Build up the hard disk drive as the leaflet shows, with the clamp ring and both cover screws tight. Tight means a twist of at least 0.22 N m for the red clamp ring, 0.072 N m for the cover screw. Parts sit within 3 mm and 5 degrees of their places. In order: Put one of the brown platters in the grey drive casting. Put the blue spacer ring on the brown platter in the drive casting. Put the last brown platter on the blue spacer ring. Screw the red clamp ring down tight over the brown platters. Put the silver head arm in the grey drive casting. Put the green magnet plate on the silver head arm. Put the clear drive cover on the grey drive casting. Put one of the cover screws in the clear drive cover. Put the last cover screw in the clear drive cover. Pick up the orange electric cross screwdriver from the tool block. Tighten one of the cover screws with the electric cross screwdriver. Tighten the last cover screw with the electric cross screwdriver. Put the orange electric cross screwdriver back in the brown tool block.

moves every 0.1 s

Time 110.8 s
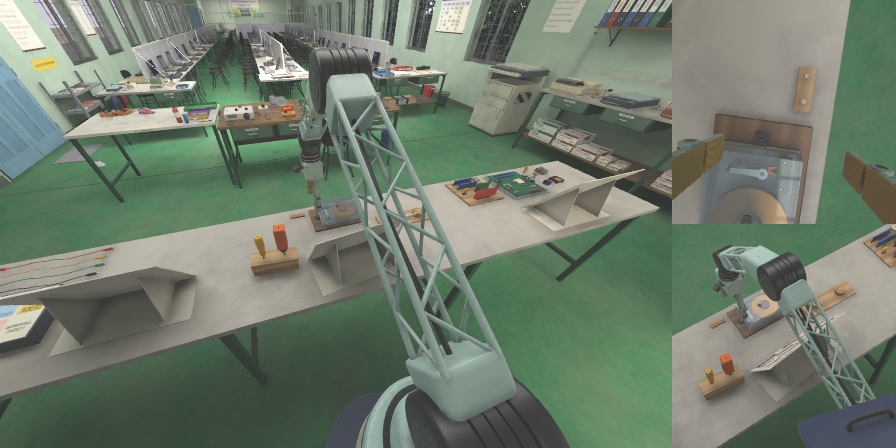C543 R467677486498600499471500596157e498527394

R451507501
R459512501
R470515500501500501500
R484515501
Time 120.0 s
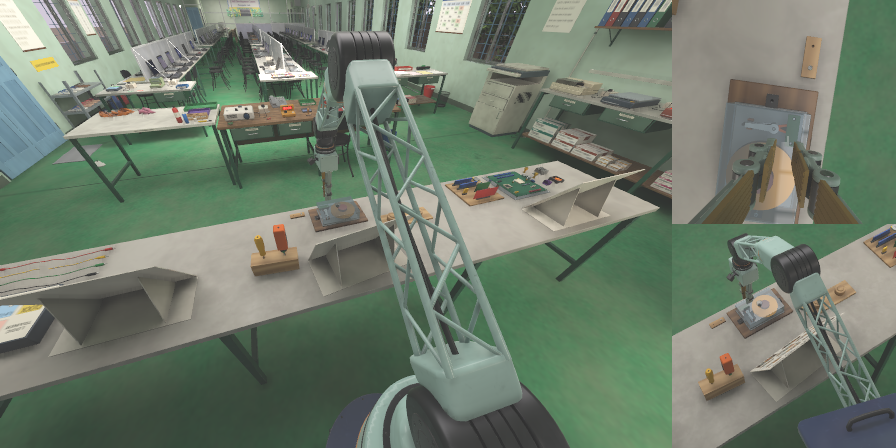C543 R483668488498600500470500595024e508521393

R442500494
R442502495500500501500
R442504495
R446514496
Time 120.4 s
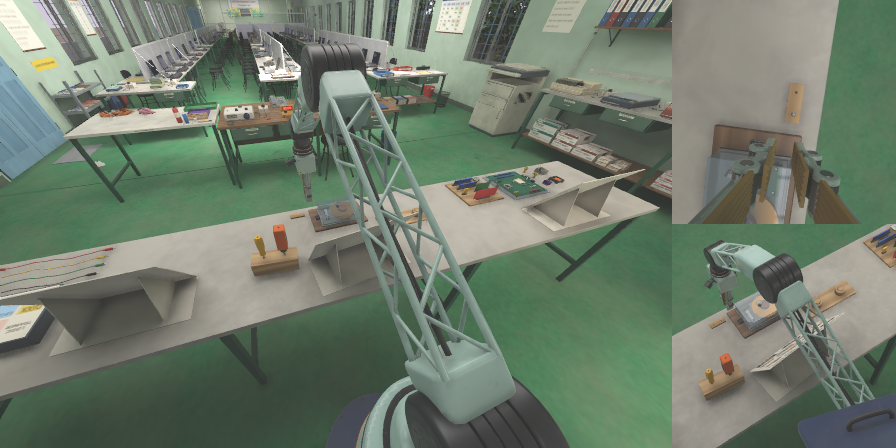C543 R459669487498600499471500596024e494525392

R454524498
R470534499
R486537500
R497530499
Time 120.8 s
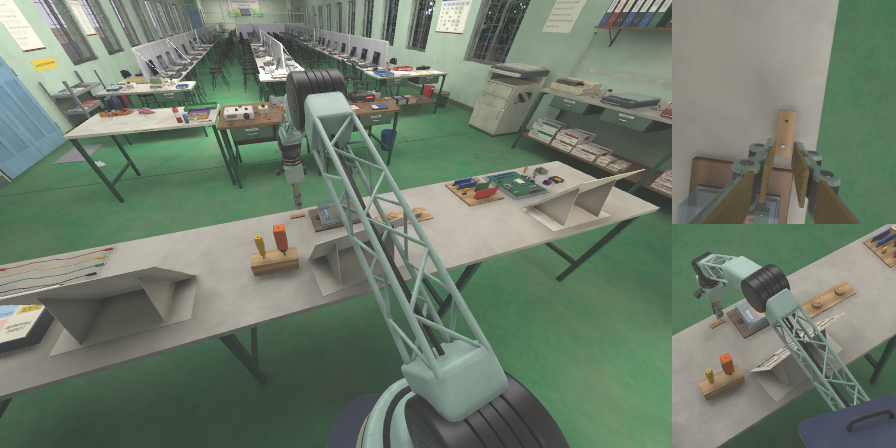C543 R448683486499600499471501596024e485536394

R500520500
R501509500
hold
hold
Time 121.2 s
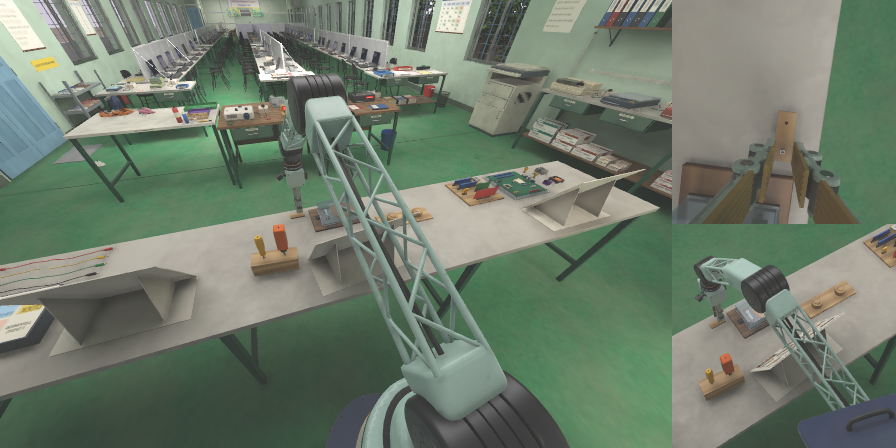C543 R448687486498600500471500596024e485539395

hold
R500504500
R500508500
R500513499
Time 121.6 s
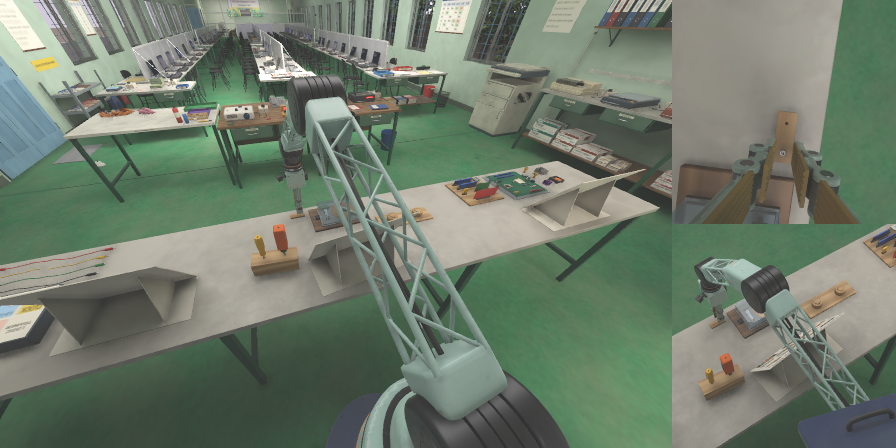C543 R448689486497600500471500596024e485540395

R500514499
R500512499
R500508499
hold
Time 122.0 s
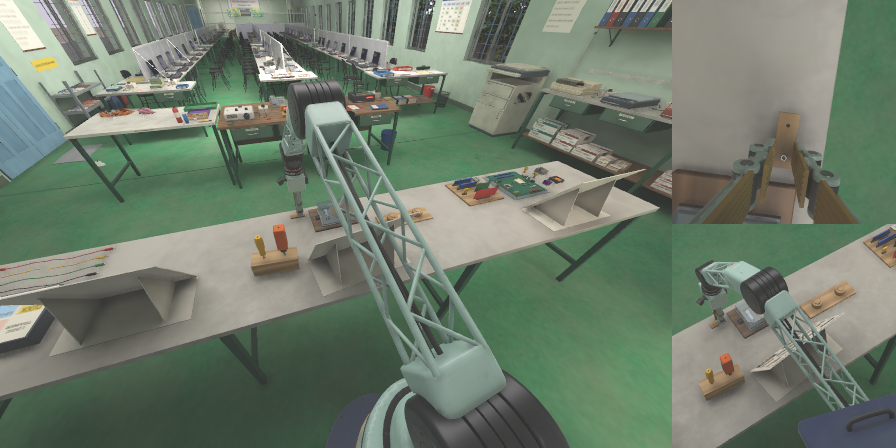C543 R448693486497600500471500596024e484542396

hold
hold
R499500501500500500476
hold
R500500500
